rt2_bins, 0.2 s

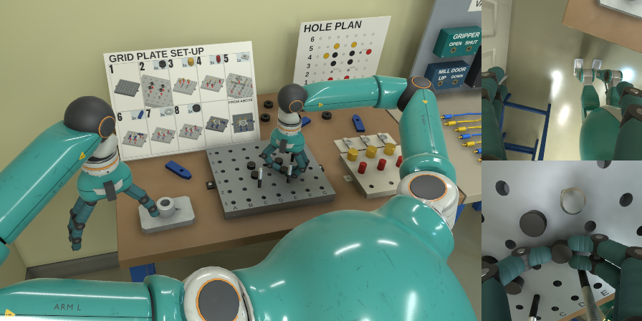R 457 -176 28, 0 -1 -100, -79 -62 1, 16, tips 0 -19 130, 12 14 131, -12 14 130. L 339 298 189, 0 1 -100, 0 -100 -1, 126, tips 0 75 145, 12 -74 147, -12 -74 147. Base. Camera -208 360 787, 65 -39 -65, -49 -87 3

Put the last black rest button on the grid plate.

0 128 128 127 128 128 128 253 128 128 128 128 128 128 128 128 128 128 128 128 128 128 128 0 128 128 128 128 128 128 128 128 128 128 128 128
